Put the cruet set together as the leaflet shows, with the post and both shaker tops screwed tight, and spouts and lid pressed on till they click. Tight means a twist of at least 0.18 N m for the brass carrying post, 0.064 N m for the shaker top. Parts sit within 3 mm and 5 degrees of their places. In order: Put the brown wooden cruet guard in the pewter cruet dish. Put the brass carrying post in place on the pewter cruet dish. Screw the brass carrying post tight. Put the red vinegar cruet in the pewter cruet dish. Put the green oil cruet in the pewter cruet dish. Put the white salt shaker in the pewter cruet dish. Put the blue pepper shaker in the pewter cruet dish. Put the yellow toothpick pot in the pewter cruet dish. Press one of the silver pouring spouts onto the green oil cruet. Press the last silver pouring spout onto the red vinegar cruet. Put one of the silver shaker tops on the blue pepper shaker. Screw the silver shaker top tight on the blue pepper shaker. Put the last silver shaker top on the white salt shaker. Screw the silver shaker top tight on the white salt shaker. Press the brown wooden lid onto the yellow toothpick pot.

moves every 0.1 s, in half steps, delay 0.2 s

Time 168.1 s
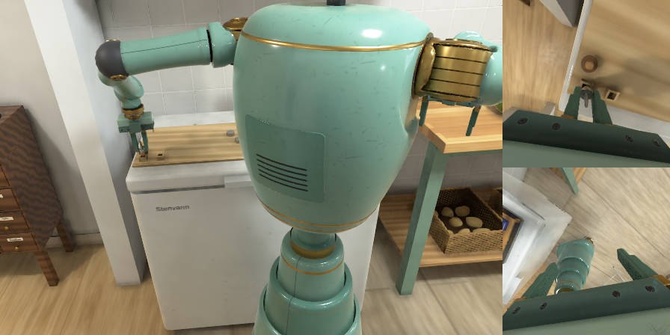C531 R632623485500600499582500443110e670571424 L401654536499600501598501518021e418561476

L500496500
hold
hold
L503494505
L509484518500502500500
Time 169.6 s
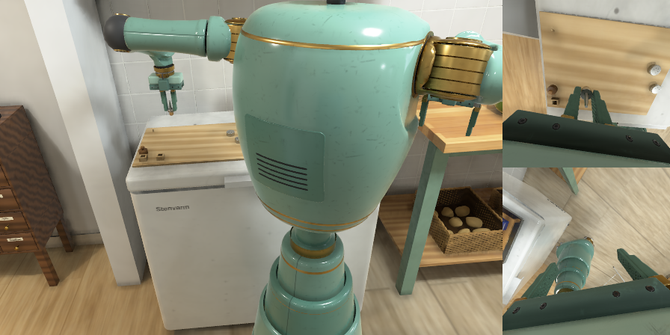C531 R632623485500600499582500443110e670571424 L430630570498600502600502492021e419551505

L610476562500518500500e528510578
L617490558502520499500
L625496551502520499500
L628496545502520499500
L632498536500520500500
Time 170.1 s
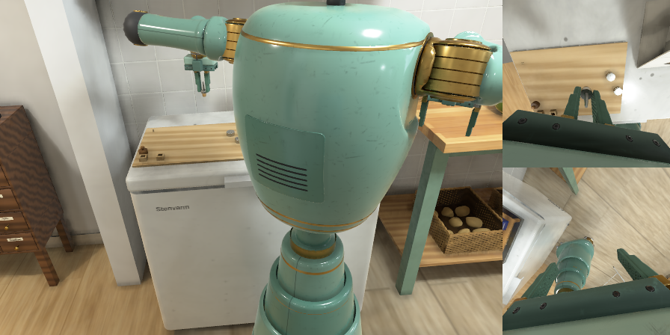C531 R632623485500600499582500443110e670571424 L457623586499600501597501476021e425553523

L638498529500518500500
L638500521502518499500e572516575
L636500513502520499500
L637498506502520499500
L636502500500520500500
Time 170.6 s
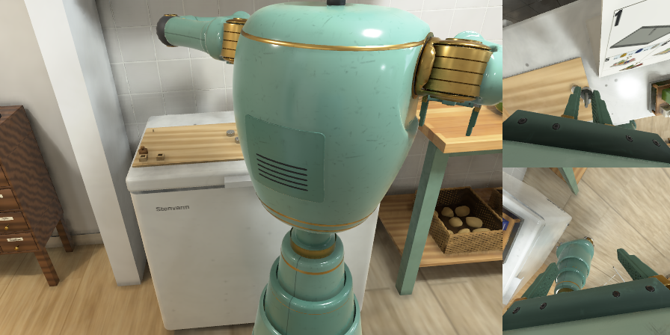C531 R632623486500600499582499443110e670571424 L498622597499600502590501457021e447560550

L638500490500520500500
L637500481501520497500
L634498474501520497500
L631498469502518499500
L630500458500518500500
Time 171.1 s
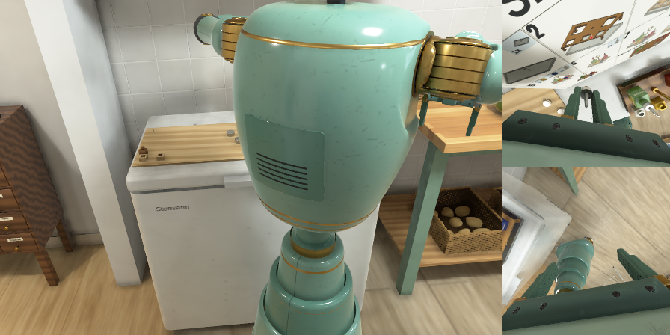C531 R632623486500600499582499443110e670571424 L535623595500600502580501440021e474564563

L627504448500520500500
L625516438501520497500
L623526432501520497500
L614530425502518499500
L602528423502518499500
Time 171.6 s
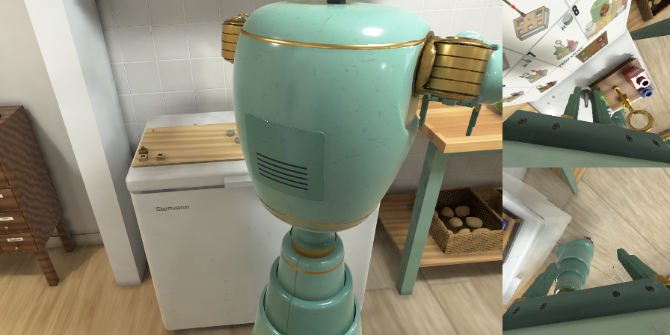C531 R632623486500600499582499443110e670571424 L568624583500600502570501428021e498566565

L579524435499514498500
L556520452499510498500
L532516471499506498500
L516510487
L504504495
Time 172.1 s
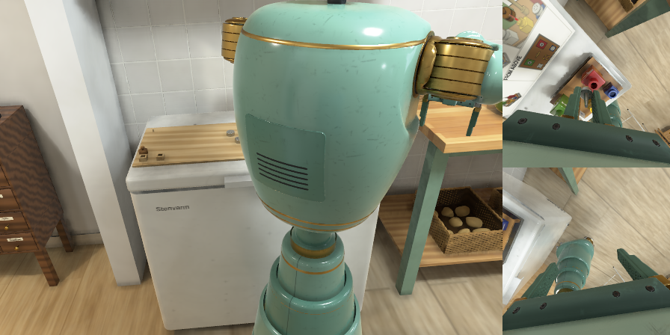C531 R632623485500600499582500443110e670571424 L593631565500600502558502419021e521571560

L499500498502502499500
hold
L498500501500500500500
hold
hold
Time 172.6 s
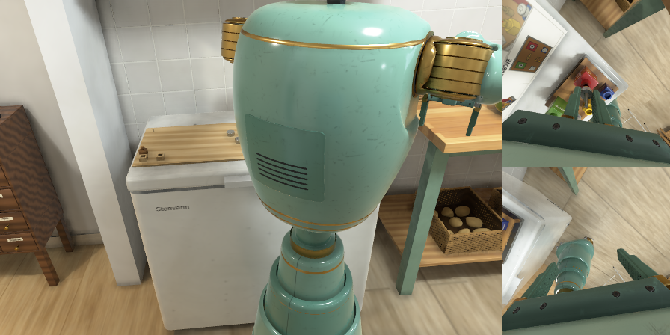C531 R632623485500600499582500443110e670571424 L595633564501600502557501418021e523572559

L499498498
hold
L500500500
L500504500
L499506498
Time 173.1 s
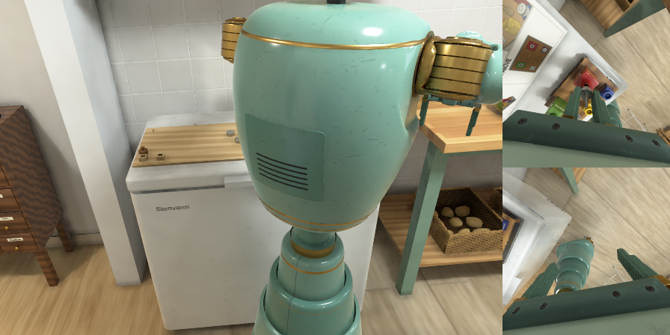C531 R632623485500600499582500443110e670571424 L595633564501600502557501418021e523572559

L499508498
L497508499
L498506501
L498504501
hold
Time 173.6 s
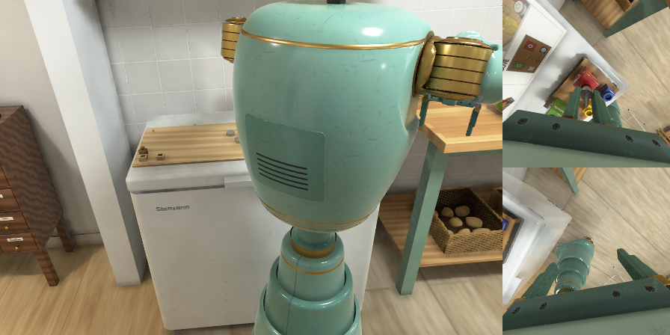C531 R632623485500600499582500443110e670571424 L595635564500600502557501418021e523573559

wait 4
L499498498
hold
L499500498
L499500498
hold
hold
L500502500
L500506500
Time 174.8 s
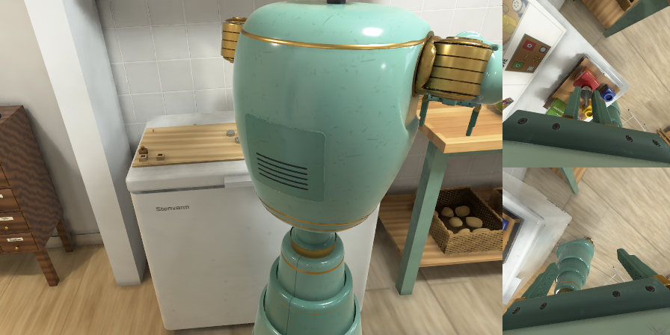C531 R632623486500600499582500443110e670571424 L594635563501600502557501418021e523573559

L499512498
L499516498
L499514498
L499510498
L499510498
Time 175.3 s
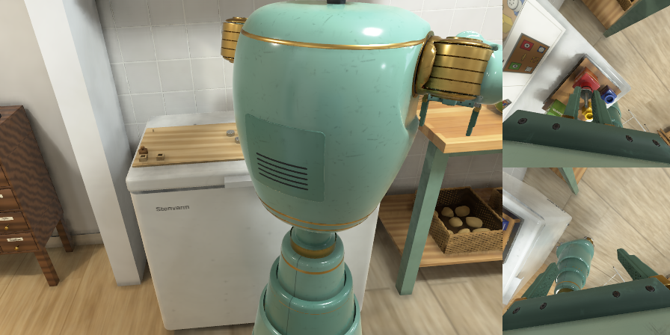C531 R632623485500600499582500443110e670571424 L595638563501600502557501418021e523574559

L497510499500500500500
hold
hold
L499504498
L499498498
L499492498
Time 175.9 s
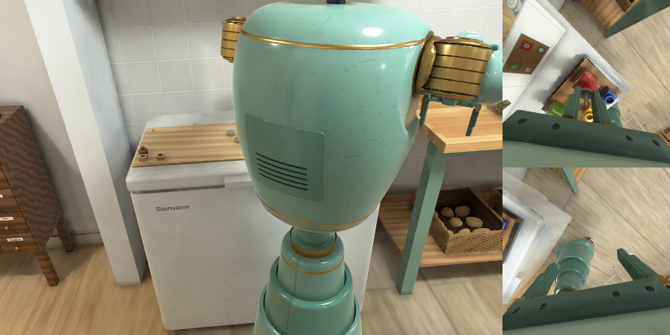C531 R632623485500600499582500443110e670571424 L595638563501600502557501418021e523575559

L499488498
L499490498
hold
L500496500
hold
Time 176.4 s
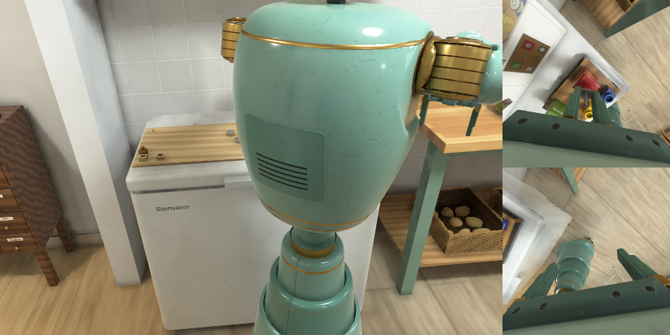C531 R632623485500600499582500443110e670571424 L595636563501600502557501418021e523574559

hold
hold
L499502498
L500506500
L498506501
L497506499500500500515
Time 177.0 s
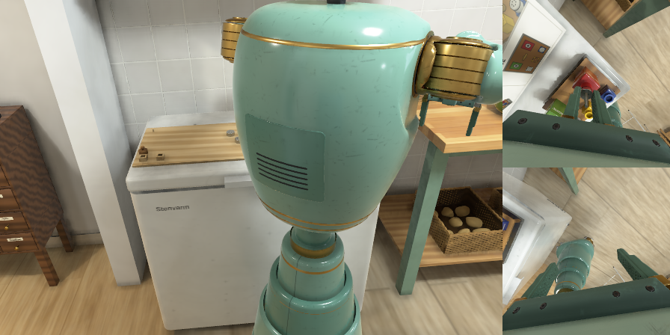C531 R632623486500600499582500443110e670571424 L595637563501600502557501418021e523574559

L499502498500500500514
hold
hold
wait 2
L498488501
L498468501
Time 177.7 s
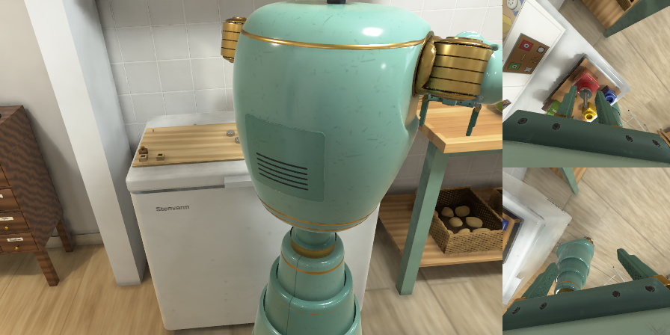C531 R632623485500600499582500443110e670571424 L595638563501600502557501418035e523575559

L498436501
L498410501
L493400499500498500500
L480406497500496500511
L446432497500488500500
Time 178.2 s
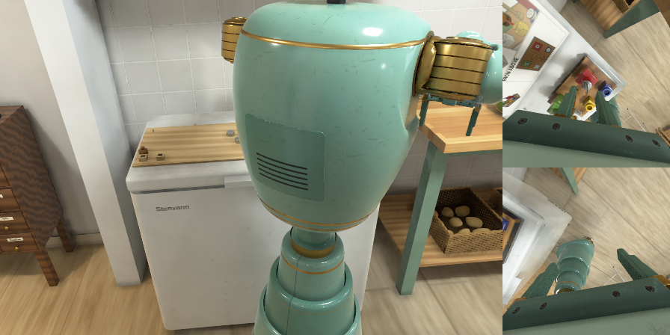C531 R632623486500600499582500443110e670571424 L594625564501600502557501418035e522567561

L409460499498478501500
L380480500498470501500
L368492500498466501500
L367498501498466501500
L367502501499466503500
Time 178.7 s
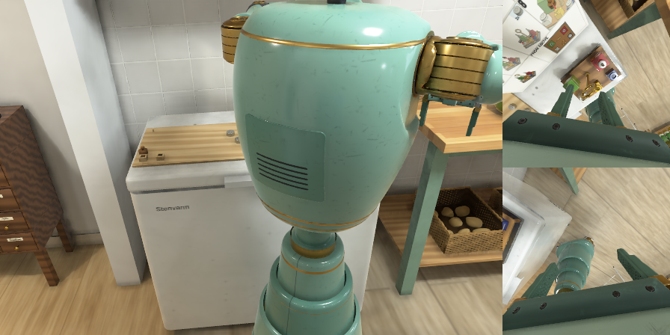C531 R632623486500600499582500443110e670571424 L576609564501600503569501427046e503556566

L364510500499466503500
L361524499496464502500
L360554497496464502500
L360582497499466503500
L364598495499466503500
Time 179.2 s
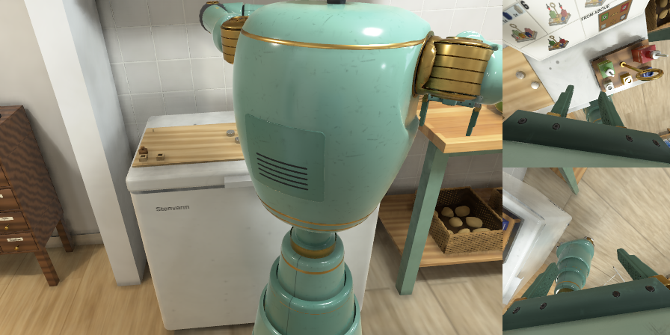C531 R632623485500600499582500443110e670571424 L540612564501600503588500453046e467555561

L366604495498466501500
L367604496500468500500
L375600499501470502500
L397590498501474502500
L425576499500480500500
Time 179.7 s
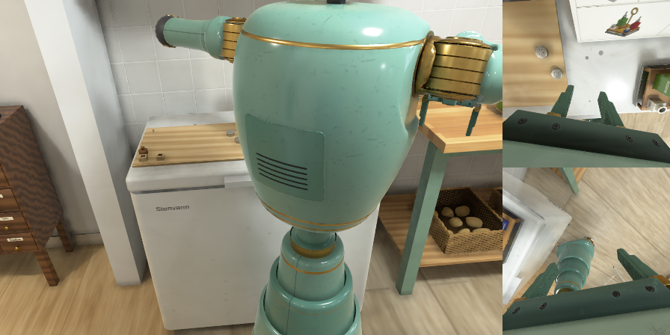C531 R632623485500600499582500443110e670571424 L503638563500600502599501484046e438560541

L454558499500488500500
L479540500
L493522499
L498508501
L500502500
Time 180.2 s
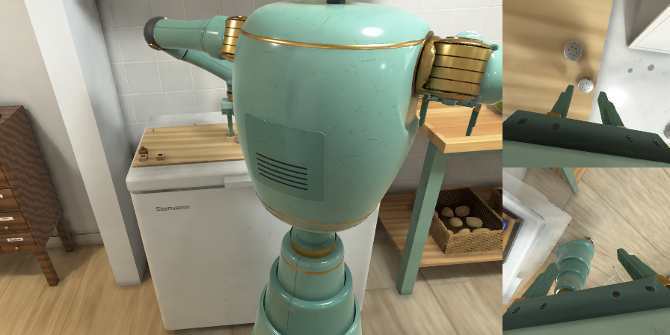C531 R632623485500600499582500443110e670571424 L485657563499600501600501499046e433560536

hold
L500500500
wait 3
L501506502
L500516504
L499524503
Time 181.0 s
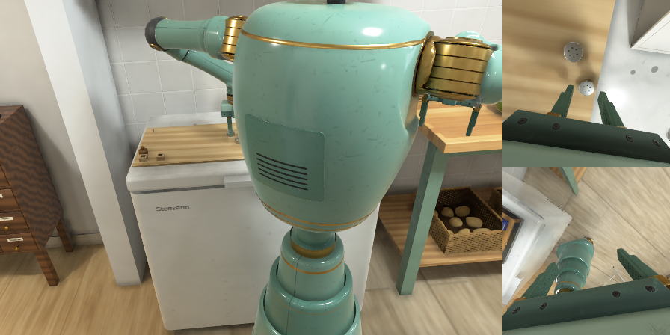C531 R632623485500600499582500443110e670571424 L484659563499600501600501499046e434560536

L501526502
L500520500
L499510498
hold
L500500500
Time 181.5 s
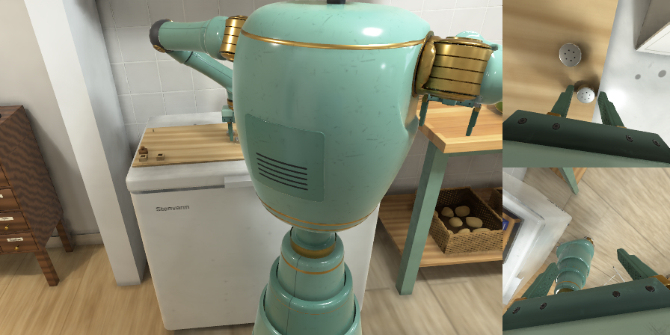C531 R632623486500600499582500443110e670571424 L484664564499600501600501499046e436563539

L500500500500500500460
L500500500500500500460
L500498500500500500468
hold
L500496500
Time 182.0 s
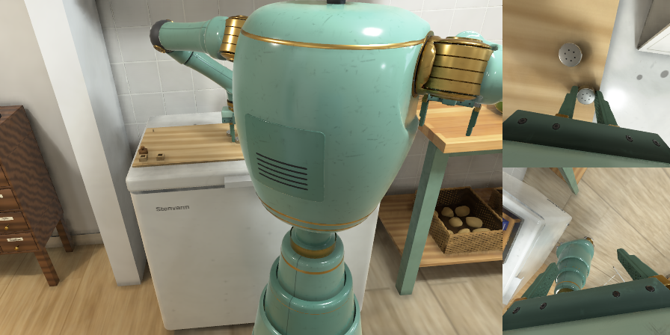C531 R632623485500600499582500443110e670571424 L484665564499600501600501499031e436563539

L500488500
L500472500
L499452498
L501438497
L502446499
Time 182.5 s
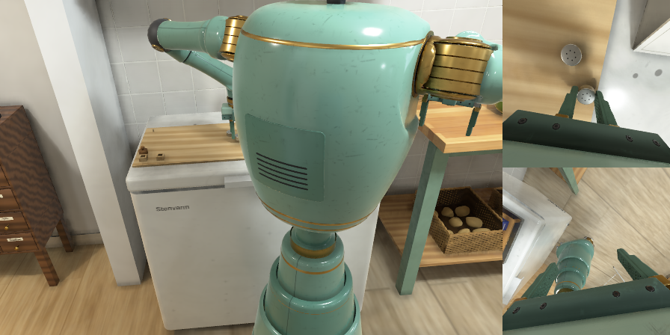C531 R632623486500600499582500443110e670571424 L484660564499600502600501499031e435562538

L500462500
L500480500
hold
hold
hold
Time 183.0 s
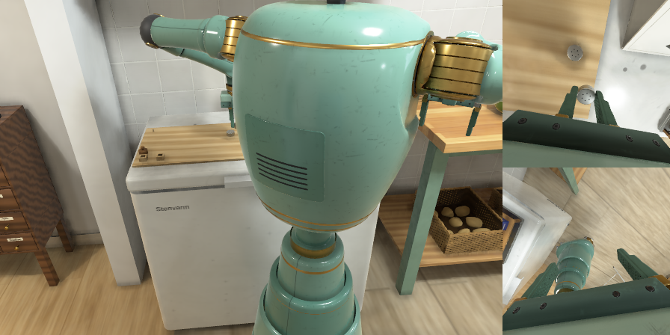C531 R632623485500600499582500443110e670571424 L485650564499600501600501499031e431558533

hold
L506492503
L516482509
L540466520500498500500
L563452530
L588444537500498500500
L605442539500496500500e563514566
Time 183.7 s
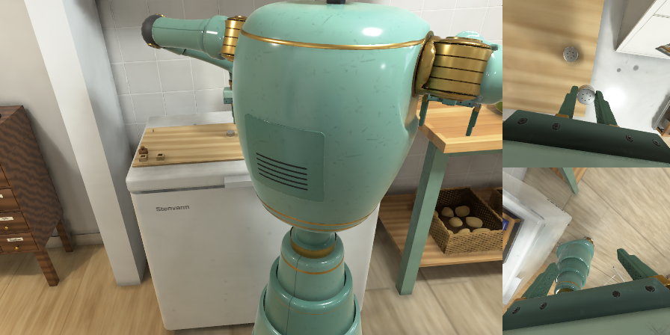C531 R632623485500600499582500443110e670571424 L489646566499600501600501500031e433558535

L613444533e576506571
L618444526500498500500
L622444512500498500500
L626440499502496499500
L629440488
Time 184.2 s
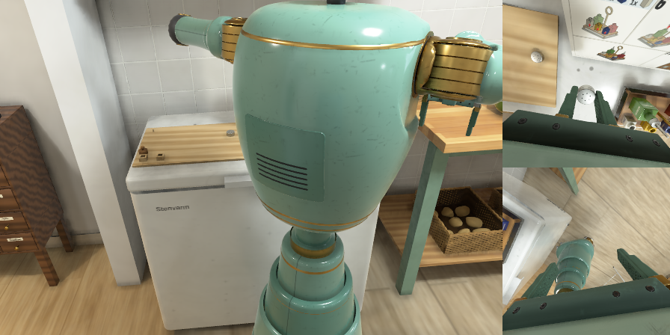C531 R632623486500600499582499443110e670571424 L521629576498600501600502503031e456561556

L631440478500498500500
L631442469500498500500
L630446460499496498500
L632458446
L632472432501498497500
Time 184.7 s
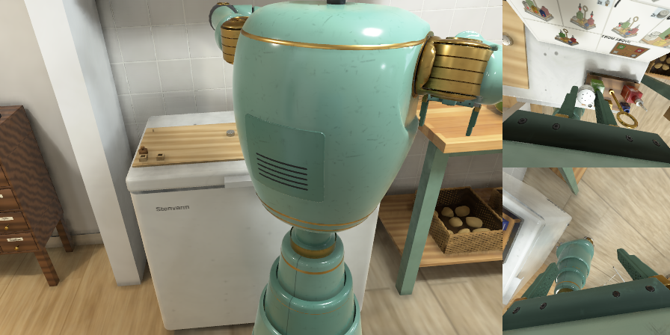C531 R632623486500600499582499443110e670571424 L553615571498600501600502505031e482555565

L624498423501498497500
L612528420501498497500
L589562430501498497500
L562588446499498498500
L535600468
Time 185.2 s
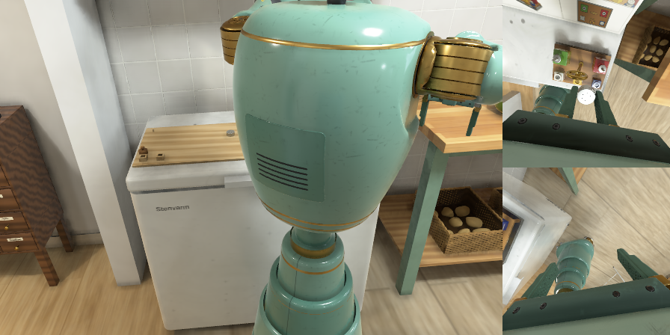C531 R632623485500600499582500443110e670571424 L590613551498600502600502508031e521553561

L516602487
L504594498501500497500
L500582500
L499562503
L498544501
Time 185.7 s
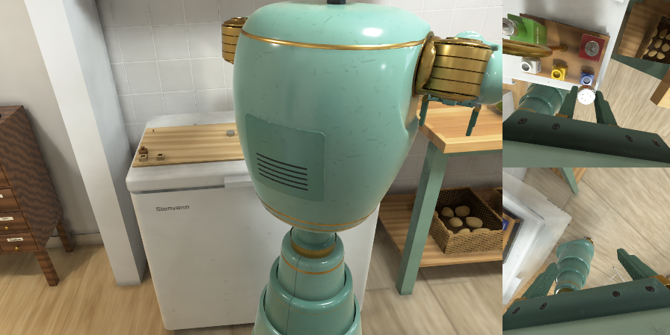C531 R632623486500600499582500443110e670571424 L597638545498600501600502509031e529568558

L497526499
L498512501
hold
hold
hold
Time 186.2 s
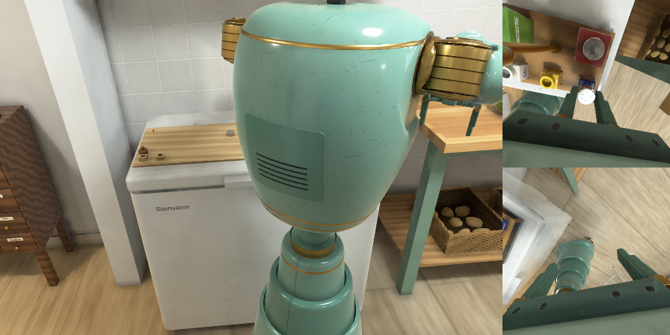C531 R632623485500600499582500443110e670571424 L597646545499600501600501509031e529572557

L498504501
L498508501
L497508499
L497506499
L498506501
L500506500
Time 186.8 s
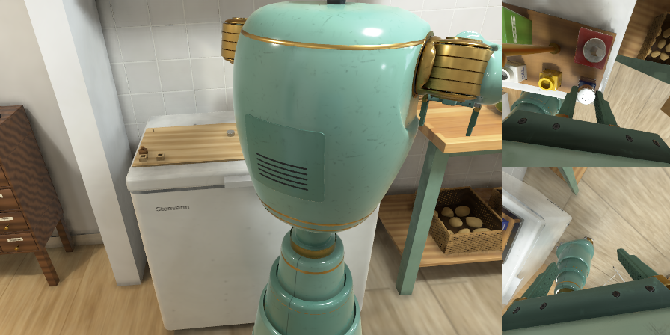C531 R632623485500600499582500443110e670571424 L597648545499600501600501509031e529573556

L500504500500502500500
hold
hold
hold
L500502500
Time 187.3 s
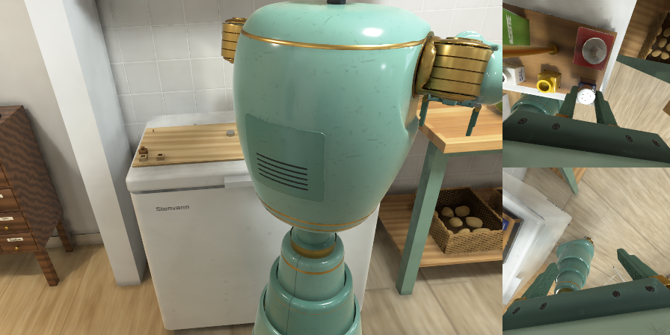C531 R632623485500600499582500443110e670571424 L597649545499600501600501508031e529574556

L500504500
hold
L500504500500504500500
L500504500500524500500
L498504501500550500500
L497504499500580500500
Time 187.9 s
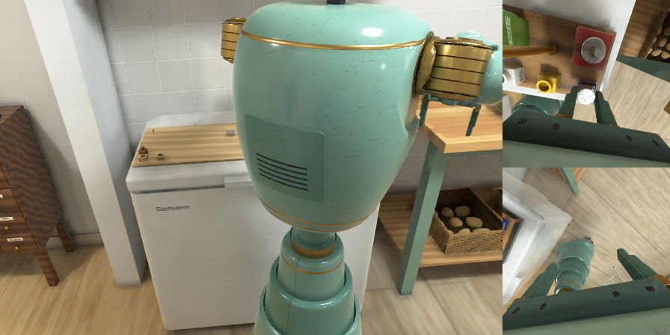C531 R632623485500600499582500443110e670571424 L597649545498600501600501505031e529575556

L497504499500602500500
L498504501500608500500
L498504501500612500500
L498504501501610502500
L498504501501610502500
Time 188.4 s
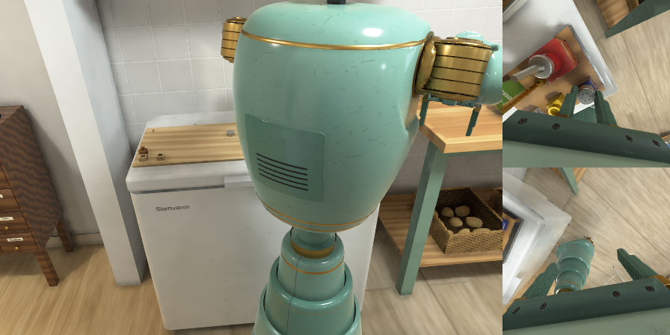C531 R632623485500600499582500443110e670571424 L598649546501600502570501429031e528578556

L498504501500612500500
L498504501502608499500
L498504501503590501500
L498504501501566502500
L498504501500538500500
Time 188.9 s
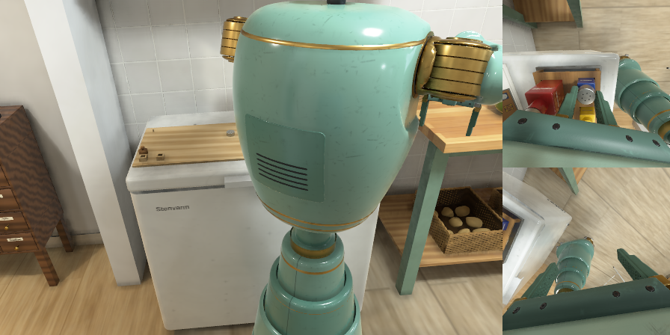C531 R632623485500600499582500443110e670571424 L598650545502600501470501405031e527582555

L498504501500514500500
hold
hold
L498504501500500500515
hold
hold
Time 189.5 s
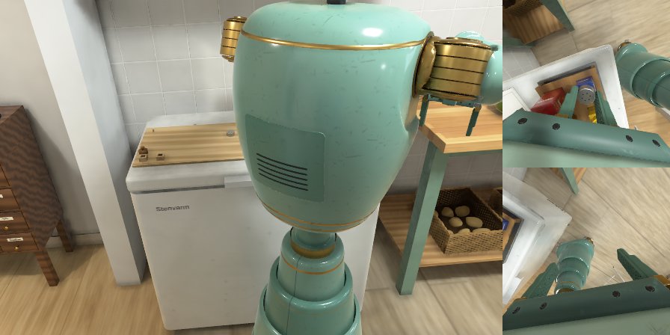C531 R632623485500600499582500443110e670571424 L598650545502600500455501411031e527582554

hold
L500498500500498500500
L500498500500484500500
L500498500502464499500
L499498498500436500500
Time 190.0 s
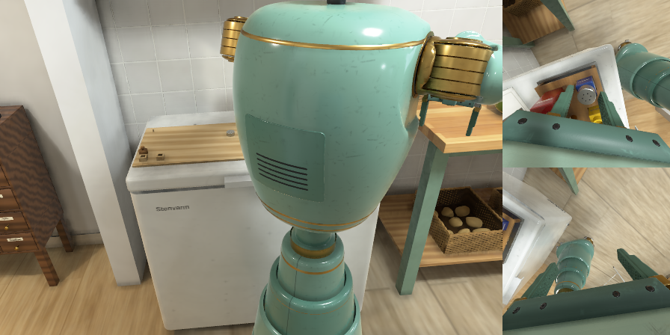C531 R632623485500600499582500443110e670571424 L598650545502600500455501411046e527583554

L499500498500410500500
L499500498500396500500
L499498498500392500500
L500498500500390500500
L500498500500390500500
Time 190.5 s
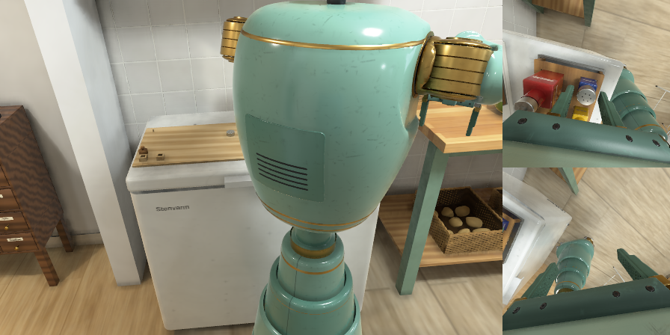C531 R632623485500600499582500443110e670571424 L598650545501600502520501402046e528581555

L500498500500388500500
L499500498500390500500
L498500501500392500500
L498498501499390498500
L500498500499390498500
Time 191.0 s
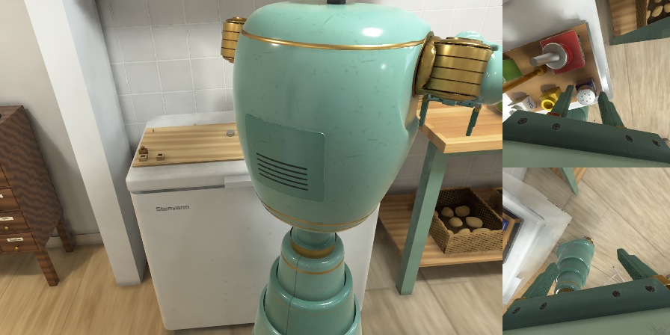C531 R632623485500600499582500443110e670571424 L597650545499600502595502468046e529577556

L500498500500396500500
L499498498500420500500
L499500498500448500500e507480501
L499500494498462501500e526436498
L501500493498466501500e552386483
